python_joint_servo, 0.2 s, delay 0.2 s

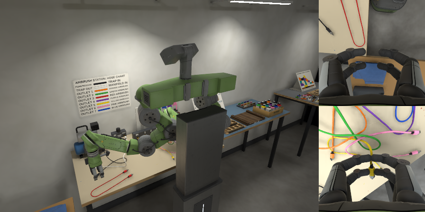R joints -14 -41 75 71 129 132 -79, 399 -130 111, 4 -4 -100, -72 -69 0, 0, tips 19 -7 130, 18 5 131, -18 12 129, -18 -13 129. L joints 71 -48 95 66 61 -149 -7, 183 500 192, 0 0 -100, -100 -7 0, 26, tips 18 21 131, 18 -21 131, -18 -21 130, -18 21 131. Torso joints 832. Base. Camera -752 576 982, 81 -43 -39, -48 -88 -3
right.servo_j([-0.245, -0.710, 1.315, 1.246, 2.248, 2.302, -1.374])
right.gripper.move(0.000)
right.move_thumb(0.019, -0.007, 0.130)
right.move_index(0.018, 0.005, 0.131)
right.move_middle(-0.018, 0.012, 0.129)
right.move_ring(-0.018, -0.013, 0.129)
left.servo_j([1.247, -0.834, 1.659, 1.151, 1.062, -2.597, -0.114])
left.gripper.move(0.026)
left.move_thumb(0.018, 0.021, 0.131)
left.move_index(0.018, -0.021, 0.131)
left.move_middle(-0.018, -0.021, 0.130)
left.move_ring(-0.018, 0.021, 0.131)
torso.move(0.832)
base.move(0.000, 0.000, 0.000)

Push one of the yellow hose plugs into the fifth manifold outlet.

right.servo_j([-0.181, -0.510, 1.405, 1.080, 2.017, 2.623, -0.979])
right.move_thumb(0.019, 0.009, 0.117)
right.move_index(0.018, -0.021, 0.109)
right.move_middle(-0.018, -0.012, 0.112)
right.move_ring(-0.018, 0.013, 0.112)
left.move_thumb(0.018, 0.022, 0.131)
left.move_ring(-0.018, 0.021, 0.130)
